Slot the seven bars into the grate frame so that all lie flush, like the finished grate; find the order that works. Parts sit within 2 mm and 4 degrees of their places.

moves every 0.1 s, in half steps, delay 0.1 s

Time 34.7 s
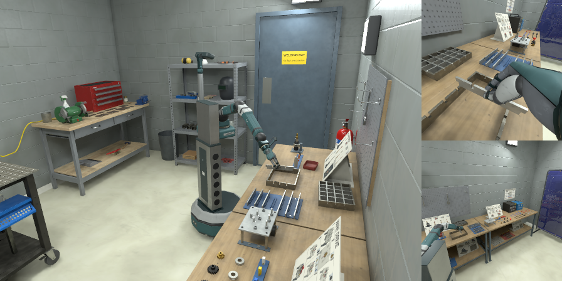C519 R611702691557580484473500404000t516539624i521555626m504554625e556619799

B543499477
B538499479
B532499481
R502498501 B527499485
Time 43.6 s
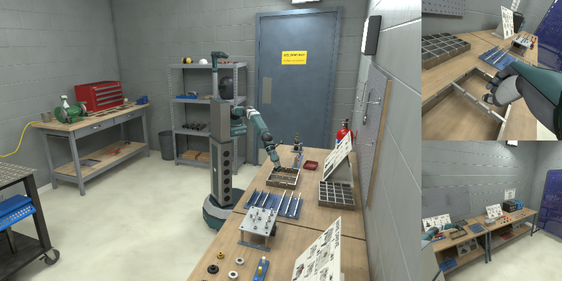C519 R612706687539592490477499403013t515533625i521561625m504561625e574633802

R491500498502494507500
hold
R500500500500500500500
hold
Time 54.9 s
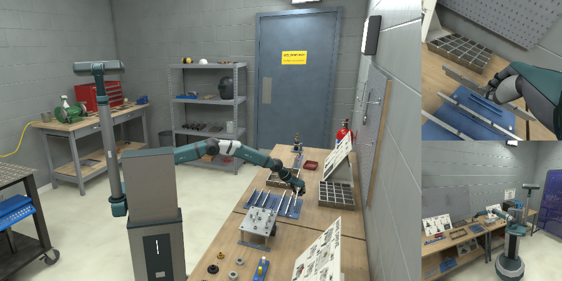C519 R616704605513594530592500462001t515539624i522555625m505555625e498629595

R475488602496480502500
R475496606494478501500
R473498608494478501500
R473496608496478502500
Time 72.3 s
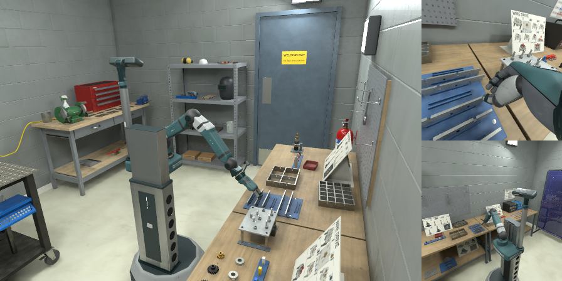C519 R562706600550585518534500406013t515533624i521560625m504561625e470603655

B435496564
R500500500 B432496565
B430496567
B429495570
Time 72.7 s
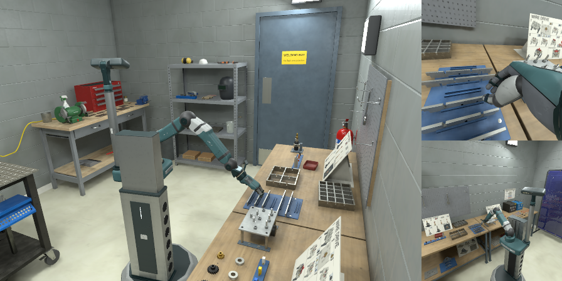C519 R564706606545585528552500415013t515533624i521560625m504561625e464603642

B428495571
B428495569
B430495567
B432495566
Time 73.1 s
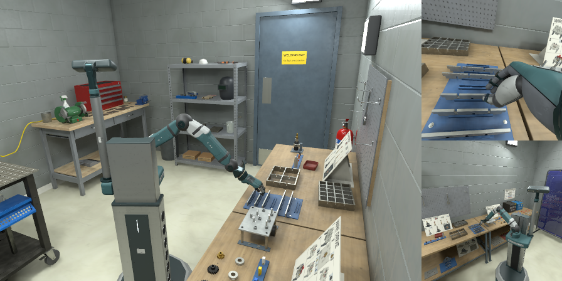C519 R566706612538585537569500428013t515533624i521560625m504561625e460603626

B435496562
B438496559
B443496556
B447497551
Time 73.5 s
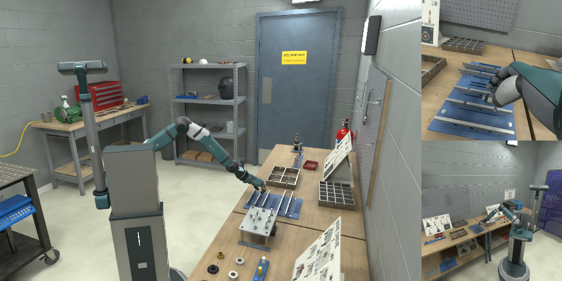C519 R566706618530585543582500443013t515533624i521560625m504561625e460603610

B453497544
R500500500 B459498539
R500500500 B466498532
B472499525
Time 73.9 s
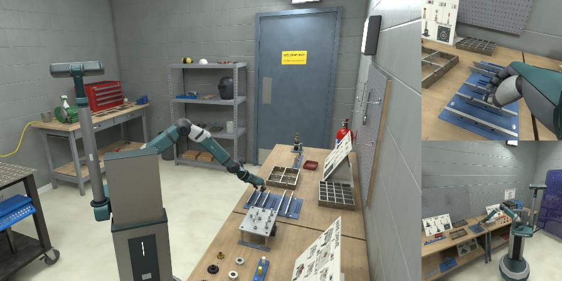C519 R565706621524585547589500454013t515533624i521560625m504561625e461603599

B480499518
R501500498 B487499511
B495499506
hold
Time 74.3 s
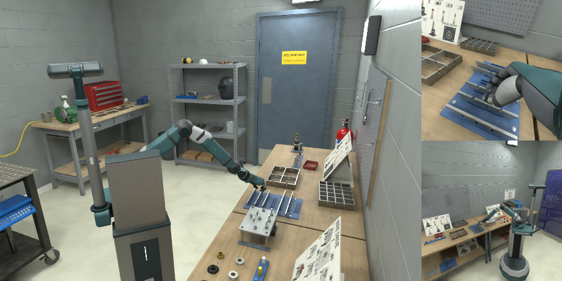C519 R566706621522585548591500459013t515533624i521560625m504561625e463603594

hold
hold
hold
hold
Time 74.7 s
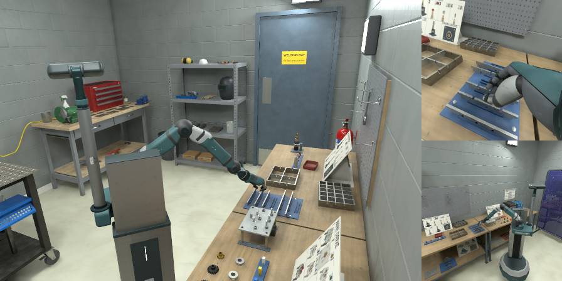C519 R565706622522585548591500459013t515533624i521560625m504561625e463603594

hold
hold
hold
R500520497
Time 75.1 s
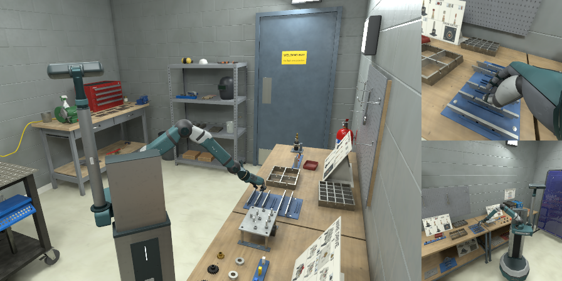C519 R565706622522585548591500459013t515533624i521560625m504561625e462603594

R498542496499500502500
R500556497
R500558497
R500546497
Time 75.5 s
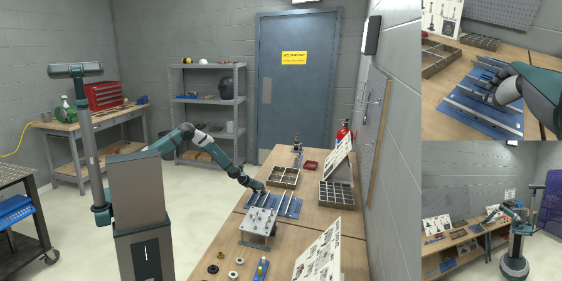C519 R565715622521585548591500459013t515533624i521560625m504561625e465608594

R498530499
R500514500
R500504500
hold
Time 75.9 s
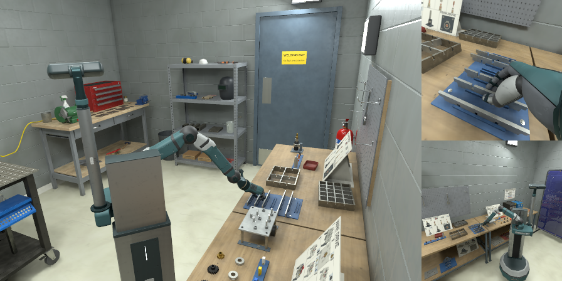C519 R565721621521585548591500459013t515533624i521560625m504561625e468612595

hold
Rt500505500i500496500m500496500
R501498498
Rt500505500i500496500
Rt500505500i500495500m500501500
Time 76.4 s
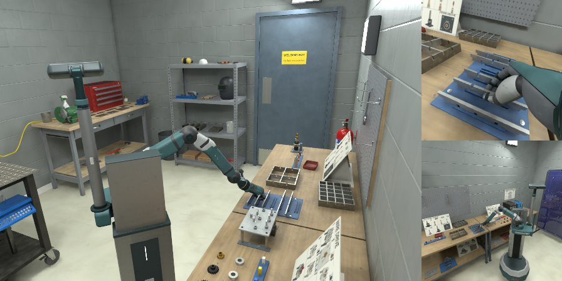C519 R565720621521585548591500459006t515537625i521557625m504558625e468612595

Rt499500500
Rt500504498i500498499m500499499
Rt501510496i500495497m500496499
Rt502517494i499492496m500494498
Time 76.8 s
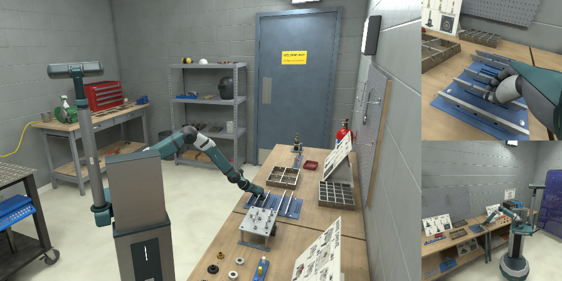C519 R565720621521585548591500459005t515537624i521555625m504559625e468612595

Rt502517494i499490496m500495498
hold
R498496499
R498486499t501514494
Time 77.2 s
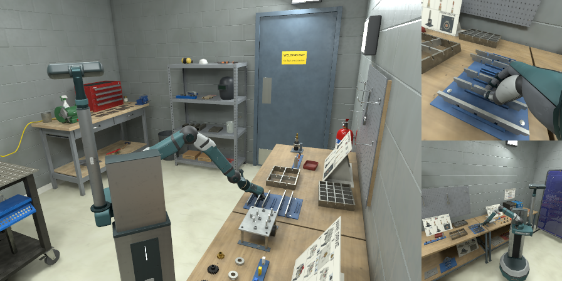C519 R565721621521585548591500459001t515540624i521556625m504556624e468612595

R500470500i499489495
R500446500
R502428504
R519426517503500500500
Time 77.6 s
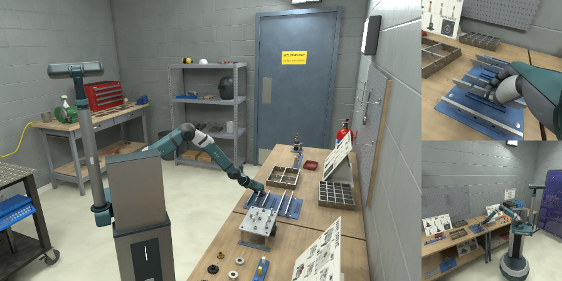C519 R565712621522585548591500459001t515540624i520555625m504557624e466608594

R539438535507500498500
R558464552508500496500
R567486561508500496500
R559498555508500496500
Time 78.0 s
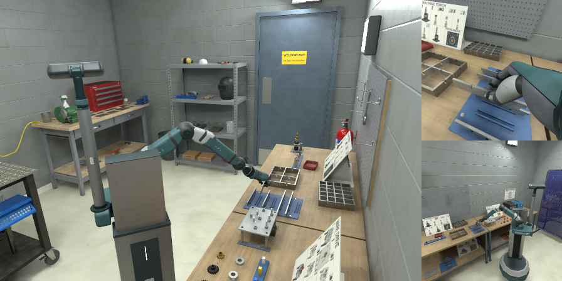C519 R575702630523583551591500459001t515540623i520555625m504556624e465607596

R546500542508500496500
R526498522
hold
R500498500501500498500
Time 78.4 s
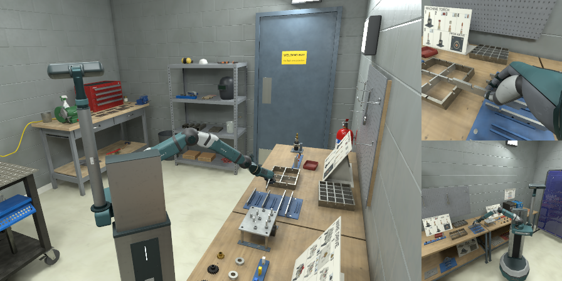C519 R583702637524580554591501459001t515540623i520555625m504557624e469616600

hold
B500500500
B503500498
B508500495
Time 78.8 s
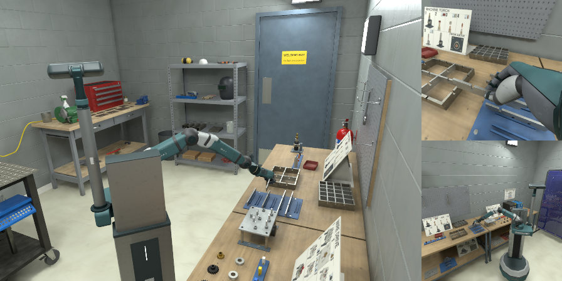C519 R583702637525580554591500458001t515540623i520555625m504557624e469616600

B513500495
B519500496
Rt503514495i500490496m501495498 B525500494
B530500493
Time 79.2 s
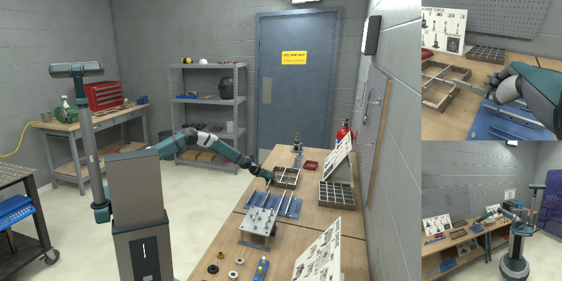C519 R584702635527580553589500454001t514540623i520555625m504557624e469616602

B535501492
B540501489
B545501485
B550501480
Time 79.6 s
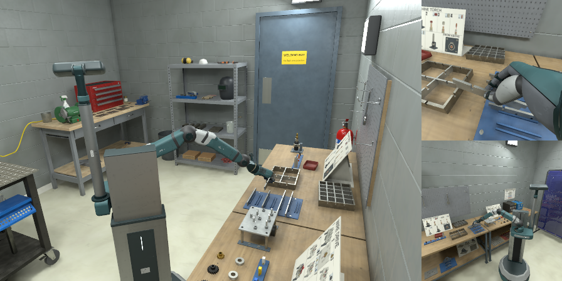C519 R583702641530580552586500450001t515539624i521555625m504556624e466616613

B554501477
R498498499 B557500473
R500498497 B560500469
B564500466
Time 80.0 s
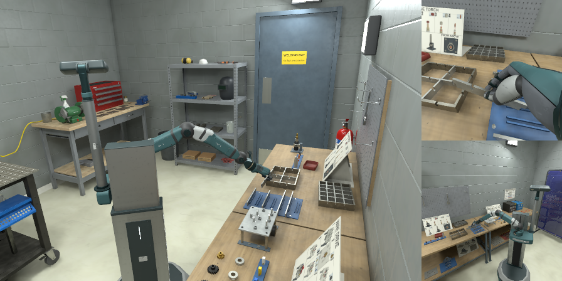C519 R582702648534580549582500443001t515539624i521555625m504556624e463616630

R500498500500500500500 B567500464
B569499461
B570499459
B572498458
